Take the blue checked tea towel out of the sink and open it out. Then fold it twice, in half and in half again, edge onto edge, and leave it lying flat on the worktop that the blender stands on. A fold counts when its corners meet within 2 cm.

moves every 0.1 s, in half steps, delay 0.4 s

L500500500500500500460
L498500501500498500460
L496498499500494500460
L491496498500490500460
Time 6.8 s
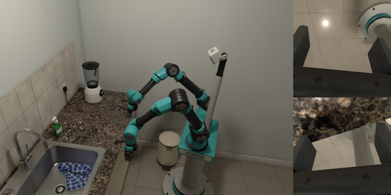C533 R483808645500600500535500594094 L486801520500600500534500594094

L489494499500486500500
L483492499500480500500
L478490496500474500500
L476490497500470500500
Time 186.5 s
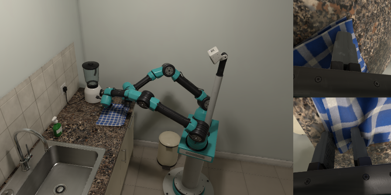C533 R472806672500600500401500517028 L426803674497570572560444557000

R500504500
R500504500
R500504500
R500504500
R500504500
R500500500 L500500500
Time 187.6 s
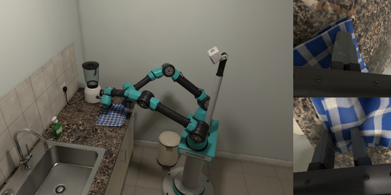C533 R472807672500600500401500517028 L426803674497570572560444557000

L500506500
R500502500 L500508500
R502502499 L500508500
R506502500
R508502500
R508502500
R506502500
R506502500
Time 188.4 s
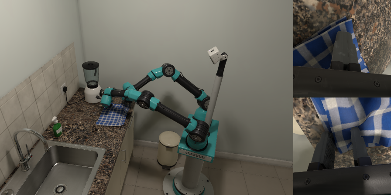C533 R472807672500600500401500517028 L426803674497570572560444557000

R508502500
R508502498
R504502499
hold
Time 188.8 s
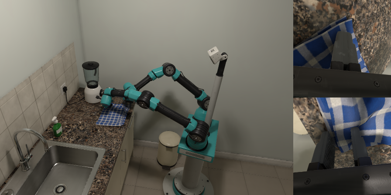C533 R473807672500600500401500517028 L426803674497570572560444557000

hold
hold
R500498500
R500490500498500501500
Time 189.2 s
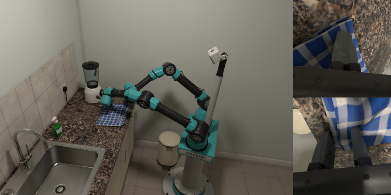C533 R475807671500600500401500517028 L426803674497570572560444557000

R498476501
R494468502500500500536
R488470501
R484480503
R482492503
R482502503
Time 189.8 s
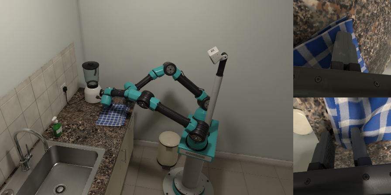C533 R475804672500600500401500517028 L426803674497570572560444557000

R482508501
R485512500
R492512500
R496510501
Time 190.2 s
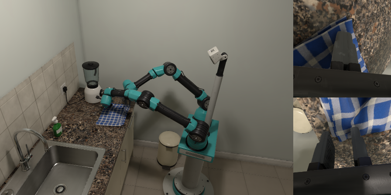C533 R472800672500600500401500516028 L426803674497570572560444557000

R498506501
hold
hold
R506494498
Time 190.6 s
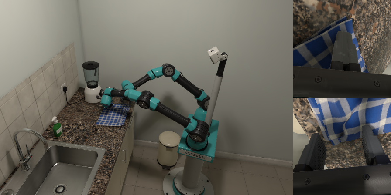C533 R469802672500600500401500517062 L426803674497570572560444557000

R516490497
R530488495
R541492492
R547498490
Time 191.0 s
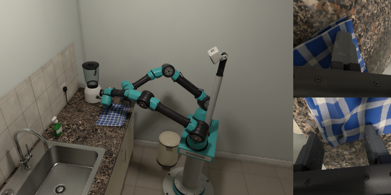C533 R469803672500600500401500517064 L426803674497570572560444557000

R546506493
R532516497
R520522496
R508522498
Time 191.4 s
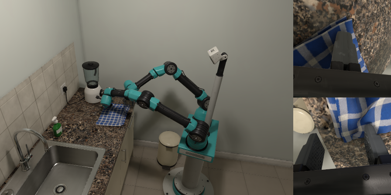C533 R476801671500600500401500517064 L426803674497570572560444557000

R498518501
R490512503
R484506503
R482504503
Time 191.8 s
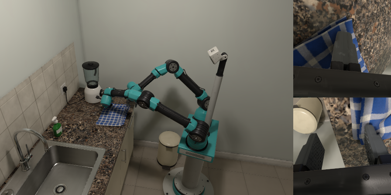C533 R482804670500600500401500517064 L426803674497570572560444557000

R480502504
R484500503
R488500501
hold
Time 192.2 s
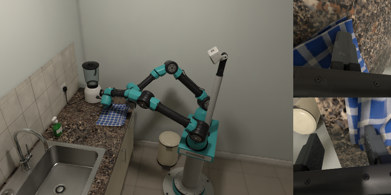C533 R480806670500600500401500517064 L426803674497570572560444557000

hold
hold
R498496501
R498494501
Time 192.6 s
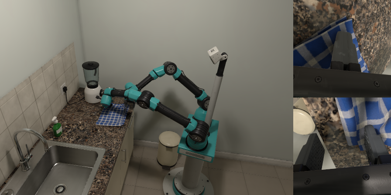C533 R477806671500600500401500517064 L426803674497570572560444557000

R494492500
R490492501
R484496503
R482502503
R486506502
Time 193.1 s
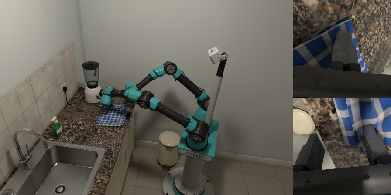C533 R476805671500600500401500517064 L426803674497570572560444557000

R492508502
R496508501
R498508501
hold
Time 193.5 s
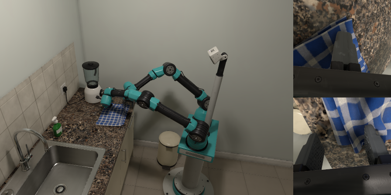C533 R473805671500600500401500517064 L426803674497570572560444557000

hold
hold
hold
R500502500
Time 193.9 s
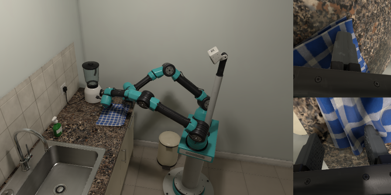C533 R472807672500600500401500517064 L426803674497570572560444557000

R504502501
R510502499
R515500500
R515502500
R513502500
R515500500
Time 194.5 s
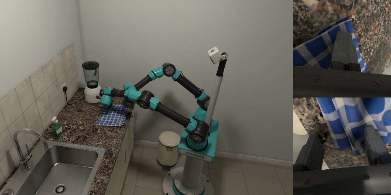C533 R473807672500600500401500517064 L426803674497570572560444557000

R515500500
R513502500
R508502500
hold
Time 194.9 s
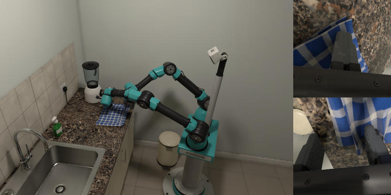C533 R476807672500600500401500516064 L426803674497570572560444557000

hold
hold
R504502501
R511502501
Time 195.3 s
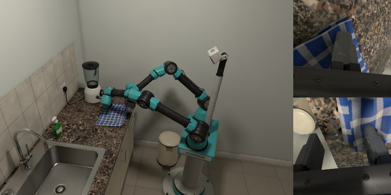C533 R478807672500600500401500517064 L426803674497570572560444557000

R513500500
R512500499
R510502499
R511502501
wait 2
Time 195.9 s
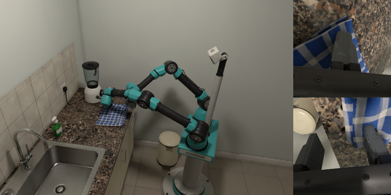C533 R480807672500600500401500517064 L426803674497570572560444557000

hold
hold
L500504500
R502500499 L500498500
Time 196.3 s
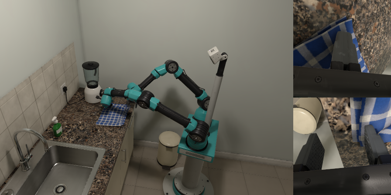C533 R482807672500600500401500517064 L426803674497570572560444557000

L500490500
R500498500 L499478498
L497468490498502501500
L496464480495504504540
L496462464491508505540
L494460452487512506540
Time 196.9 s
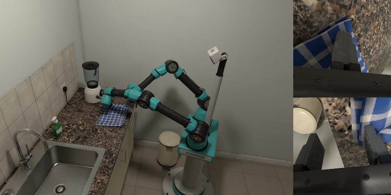C533 R482807672500600500401500517064 L426802674497570572560444557000

L494462445484516509540
L496464445482518509540
L498470444478520509540
L501474446476520509540
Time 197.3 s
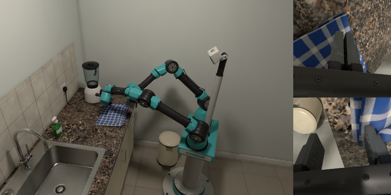C533 R482807672500600500401500517064 L426795669498572569563448557006

L501476448476520509540
L501476448476522509537
L501476448476522509500
L501476448476522509500
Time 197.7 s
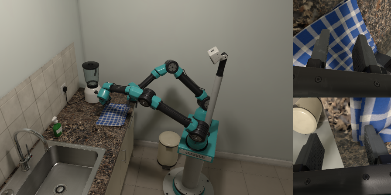C533 R482807672500600500401500517064 L425787657501581559574460554042

L500478450475520507500
L499478452478518509500
L500484465483514507500
L501490477488510503500
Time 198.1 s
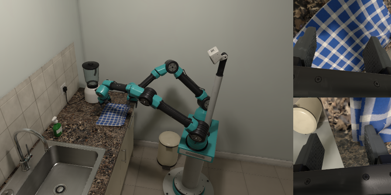C533 R482807672500600500401500517064 L425782645503590543584475548078

R500500500 L499496490
hold
L500502500498500501500
hold
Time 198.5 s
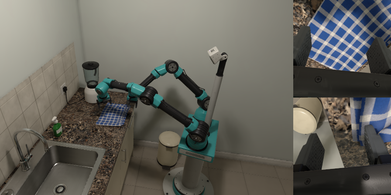C533 R482807672500600500401500517064 L425777635502596528591487539088

hold
R500498500
hold
R501498498
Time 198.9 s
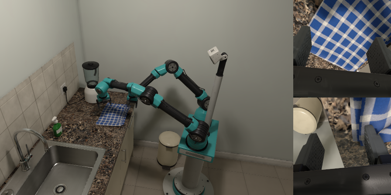C533 R482807672500600500401500517064 L425777634502597525592489537088

R503500497
R505500494
R505500494
R505500496
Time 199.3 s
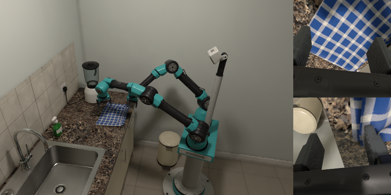C533 R482806672500600500401500517064 L425777634502597525592489537088

R505500496
hold
hold
hold
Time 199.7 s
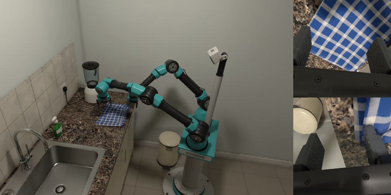C533 R483806670500600500401500517064 L425777634502597525592489537088

R501494502
R499488502500500500476
R493482506
R489480512
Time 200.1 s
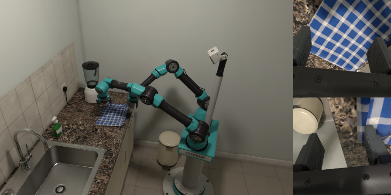C533 R484806670500600500401500517064 L425777634502597525592489537088

R485482519
R480484523
R478490523
R477494521
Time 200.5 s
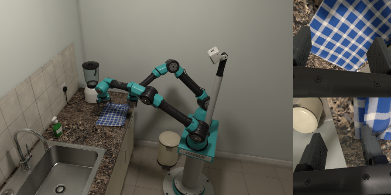C533 R483803671500600500401500517050 L425777634502597525592489537088

R475498520
R477500519
R482502516
R486502510
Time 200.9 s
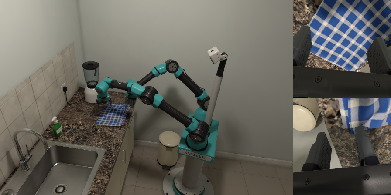C533 R478800676500600500401500517040 L425777634501597525592489537088

R493502504
hold
R500500500
hold
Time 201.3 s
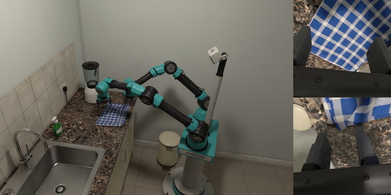C533 R474800679500600500401500517040 L425777634501597525592489537088

R500500500500500500484
R500502500
R499504498
R501508498
R501512496500498500500
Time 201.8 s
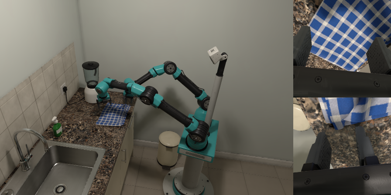C533 R473801680500600500401500517039 L425777634502597525592489537088

R501516498
R499518498
R500516500
R500514500
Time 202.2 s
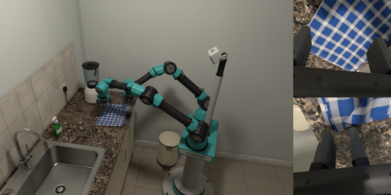C533 R473802679500600500401500516024 L425777634502597525592489537088

R500510500
hold
R500502500
hold
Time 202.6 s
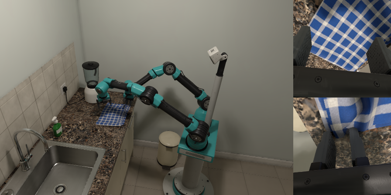C533 R474805679500600500401500516024 L425777634502597525592489537088

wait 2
R502500499
R506500500500500500493
R508500500
R508502500500500500486
R508500498
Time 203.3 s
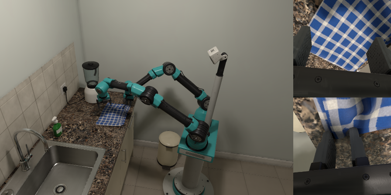C533 R473807679500600500401500516024 L425777634502597525592489537088

R508500498
hold
hold
R500500500500500500490
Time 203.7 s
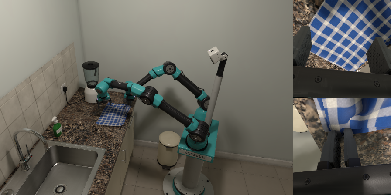C533 R475807679500600500401500516010 L425777634502597525592489537088

hold
hold
hold
hold
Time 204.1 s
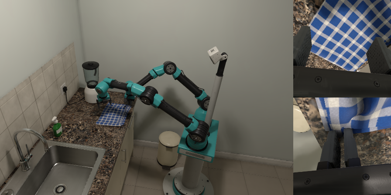C533 R476807679500600500401500516006 L425777634502597525592489537088

hold
R500498500
R500496500
R500490500
R502484501500502500540
R503474503501504502540
R506464505501506504540
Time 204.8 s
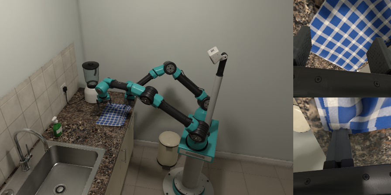C533 R476806679500600500401500516000 L425777634502597525592489537088

R508450506502510506540
R511442509504512505540
R516434512504514507540
R518436511507516508540
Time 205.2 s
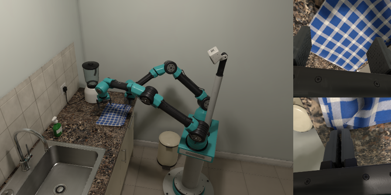C533 R476803679499600500401499517008 L425777634502597525592489537088

R515446510506516507540
R512462507506512505535
R507482504
R502494501
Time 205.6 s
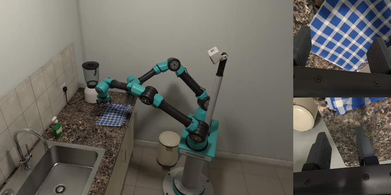C533 R479791681495600503403494525044 L425777634502597525592489537088

hold
hold
R495500504498504501500
R490500507498510501500
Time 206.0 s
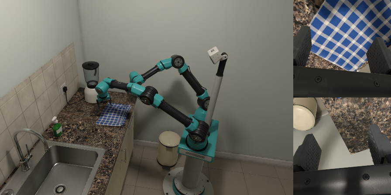C533 R482782682491599507406489533080 L425777634502597525592489537088

R483502513496516501500
R478502517494522502500
R471502523492528502500
R466502527492532502500
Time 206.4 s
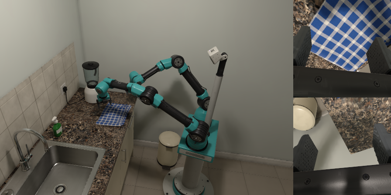C533 R481782683491599507407490534088 L425777634502597525592489537088

R465504529490534503500
R464504525490534503500
R464502527492534502500
R466502527492534502500
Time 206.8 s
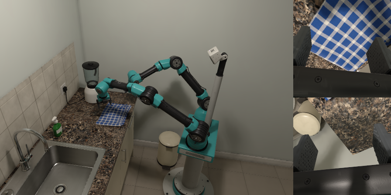C533 R476783686491600504414490549088 L425777634501597525592489537088

R468500526493530504500
R475502520495524504500
R482502516496518501500
R488502510496512501500
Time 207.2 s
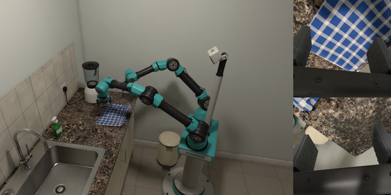C533 R469783692490600500429493570088 L425777634501597525592489537088

R493500504
hold
hold
hold
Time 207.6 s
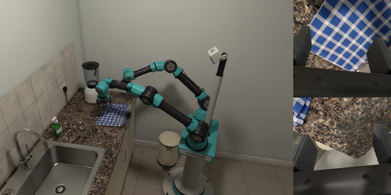C533 R463783697488599498444495583088 L425777634501597525592489537088

hold
hold
hold
R500500500500502500500
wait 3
